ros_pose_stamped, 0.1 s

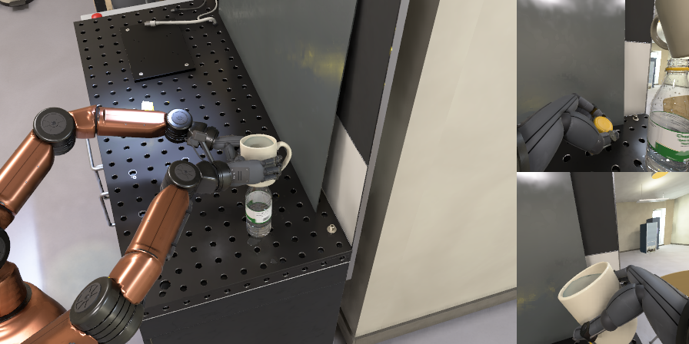R 679 124 274, 57 65 -50, 80 -57 16, 73, tips 12 -11 102, 17 77 107, 3 73 106, -11 75 103. L 690 247 111, 28 -78 -55, -95 -14 -29, 8, tips 13 -22 103, 14 -46 104, 5 -39 51, -8 -37 46. Camera 398 -735 1260, 20 63 -75, 95 -31 0
right_pose: {position: {x: 0.6791, y: 0.1240, z: 0.2744}, orientation: {x: -0.750, y: -0.433, z: -0.472, w: 0.164}}
right_gripper: {position: 0.0735}
right_thumb: {thumb_x: 0.0121, thumb_y: -0.0109, thumb_z: 0.1024}
right_index: {index_x: 0.0170, index_y: 0.0771, index_z: 0.1069}
right_middle: {middle_x: 0.0025, middle_y: 0.0734, middle_z: 0.1064}
right_ring: {ring_x: -0.0113, ring_y: 0.0749, ring_z: 0.1032}
left_pose: {position: {x: 0.6902, y: 0.2468, z: 0.1108}, orientation: {x: 0.620, y: -0.627, z: 0.429, w: 0.198}}
left_gripper: {position: 0.0081}
left_thumb: {thumb_x: 0.0134, thumb_y: -0.0220, thumb_z: 0.1031}
left_index: {index_x: 0.0142, index_y: -0.0462, index_z: 0.1043}
left_middle: {middle_x: 0.0050, middle_y: -0.0392, middle_z: 0.0512}
left_ring: {ring_x: -0.0083, ring_y: -0.0367, ring_z: 0.0464}

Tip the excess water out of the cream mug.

right_pose: {position: {x: 0.6782, y: 0.1268, z: 0.2765}, orientation: {x: -0.755, y: -0.440, z: -0.462, w: 0.152}}
right_gripper: {position: 0.0586}
right_thumb: {thumb_x: 0.0115, thumb_y: 0.0058, thumb_z: 0.1054}
right_index: {index_x: 0.0174, index_y: 0.0663, index_z: 0.1079}
right_middle: {middle_x: 0.0035, middle_y: 0.0574, middle_z: 0.1034}
right_ring: {ring_x: -0.0103, ring_y: 0.0698, ring_z: 0.1032}
left_pose: {position: {x: 0.6900, y: 0.2467, z: 0.1112}, orientation: {x: 0.619, y: -0.627, z: 0.429, w: 0.198}}
left_gripper: {position: 0.0002}
left_thumb: {thumb_x: 0.0133, thumb_y: -0.0501, thumb_z: 0.0911}
left_index: {index_x: 0.0172, index_y: -0.0283, index_z: 0.0954}
left_middle: {middle_x: 0.0050, middle_y: -0.0384, middle_z: 0.0522}
left_ring: {ring_x: -0.0083, ring_y: -0.0368, ring_z: 0.0464}
